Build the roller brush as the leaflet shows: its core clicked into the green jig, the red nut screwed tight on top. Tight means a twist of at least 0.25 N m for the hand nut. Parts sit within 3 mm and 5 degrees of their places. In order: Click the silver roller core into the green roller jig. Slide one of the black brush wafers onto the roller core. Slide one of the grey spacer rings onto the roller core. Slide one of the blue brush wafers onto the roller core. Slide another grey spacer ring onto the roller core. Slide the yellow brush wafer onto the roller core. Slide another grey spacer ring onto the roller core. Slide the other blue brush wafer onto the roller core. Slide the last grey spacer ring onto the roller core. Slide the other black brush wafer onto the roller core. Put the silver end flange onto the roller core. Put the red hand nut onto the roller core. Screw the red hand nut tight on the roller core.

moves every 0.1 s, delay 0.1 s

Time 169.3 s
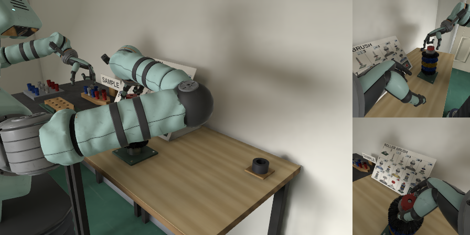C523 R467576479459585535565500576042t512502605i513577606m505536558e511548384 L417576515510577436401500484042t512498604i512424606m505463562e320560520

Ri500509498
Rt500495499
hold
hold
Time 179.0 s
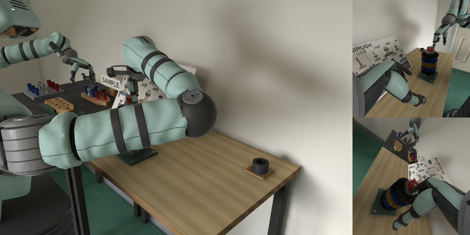C523 R470577464500600500477500597053t513489603i512574607m505536562e512551379 L417576515510577437401500484042t512498604i512424606m505463562e320560520

R491499501500494500500i501514497
R492499505500494500500i501516496
R493499509500494500500i501518495
R498499512500495500500i499518494
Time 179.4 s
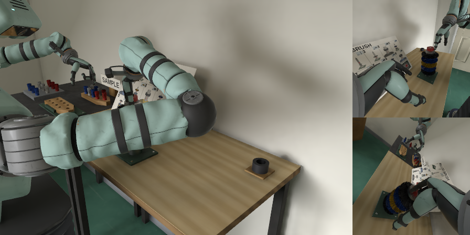C523 R467577464500600500467500595056t513489603i515580606m505536562e512552382 L417576514510577437401500484042t512498604i512424606m505463562e320560520

R504499513500495500500i498515494
R509498511500495500500i498509495
R512498508500496500500i497505497
R508499503501497500500i497502498
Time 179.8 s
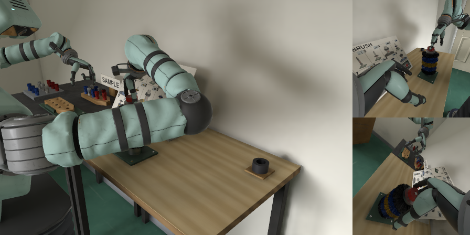C523 R469577470500600500459500591064t513489603i515596601m505536562e511554387 L417576515510576436401500484042t512498604i512424606m505463562e320560520

Ri497499500
Ri497498500
R501499499i497496501
R502499499i498495502
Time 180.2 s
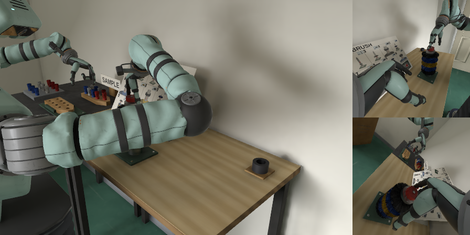C523 R470577471500600500457500590064t513489603i513596601m505536562e511555387 L417576515510577436401500484042t512498604i512424606m505463562e320560520

R508499500500498500500i498494502
R514500500500496500500i498494502
R516500498500495500500i498493503
R514500495500495500500i499491503
